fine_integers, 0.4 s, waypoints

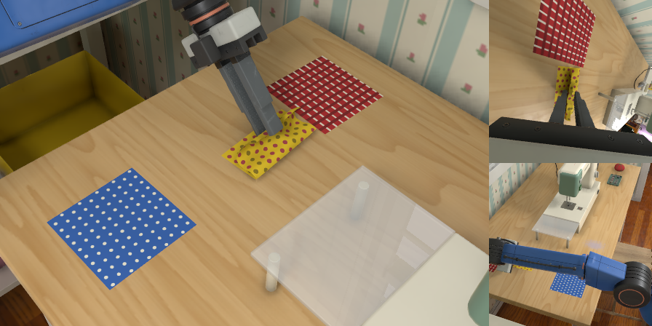R 156 -993 28, -64 -5 -76, -76 -5 64, 18. Camera -257 -545 615, 48 -47 -74, -68 -73 2
15561,-99280,2764,18690,-17398,-6307,1827

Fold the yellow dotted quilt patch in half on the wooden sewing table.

16632,-99197,2829,19034,-17725,-5906,1975
